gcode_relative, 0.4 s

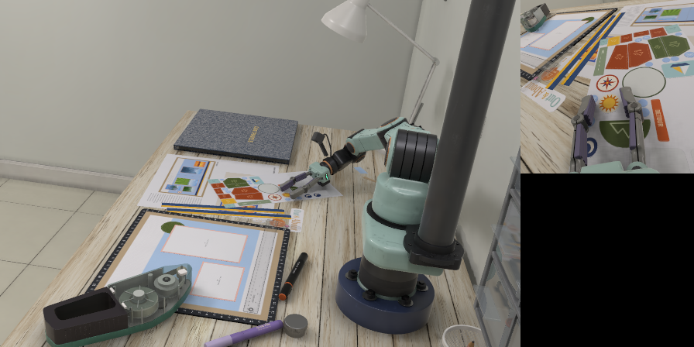R 200 -387 14, 72 60 -36, 64 -77 0, 32. Camera 157 891 637, 9 -90 -42, -99 -13 8

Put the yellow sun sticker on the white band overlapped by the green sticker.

G91 G1 X0.0 Y-0.1 Z-4.2
